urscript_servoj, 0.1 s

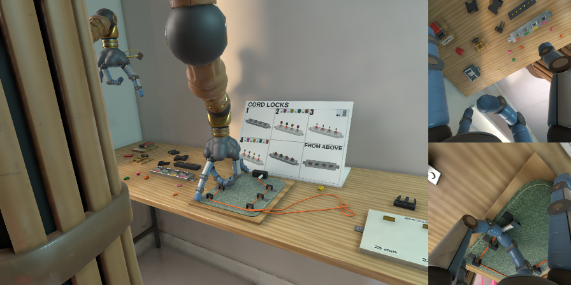R joints 11 1 -28 69 1 -70 127, 491 -125 16, 0 0 -100, -36 -93 0, 0, tips 0 -7 163, 133 0 168, -2 9 164, -134 0 167. L joints 8 9 4 106 -1 -115 78, 577 342 344, 0 0 -100, 0 -100 0, 195, tips 0 110 179, 144 0 159, 0 -110 179, 26 0 114. Torso joints 726. Base. Camera -325 -431 419, 89 36 -27, 36 -93 -8
servoj([0.1980, 0.0219, -0.4876, 1.2105, 0.0093, -1.2299, 2.2202]) # right
rq_move(255) # right
set_thumb([0.000, -0.007, 0.163]) # right
set_index([0.133, 0.000, 0.168]) # right
set_middle([-0.002, 0.009, 0.164]) # right
set_ring([-0.134, 0.000, 0.167]) # right
servoj([0.1412, 0.1633, 0.0659, 1.8498, -0.0109, -2.0122, 1.3600]) # left
rq_move(0) # left
set_thumb([0.000, 0.110, 0.179]) # left
set_index([0.144, 0.000, 0.159]) # left
set_middle([0.000, -0.110, 0.179]) # left
set_ring([0.026, 0.000, 0.114]) # left
set_torso([0.726])
set_base([0.000, 0.000, 0.0000])

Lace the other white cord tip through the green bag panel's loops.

servoj([0.1974, 0.0288, -0.4877, 1.2047, 0.0120, -1.2287, 2.2196]) # right
rq_move(254) # right
set_thumb([0.000, -0.005, 0.162]) # right
set_index([0.139, 0.000, 0.164]) # right
set_middle([0.000, 0.004, 0.161]) # right
set_ring([-0.133, 0.000, 0.167]) # right
servoj([0.1411, 0.1638, 0.0657, 1.8489, -0.0111, -2.0120, 1.3602]) # left
set_index([0.146, 0.000, 0.158]) # left
set_base([0.000, 0.000, 0.0001])
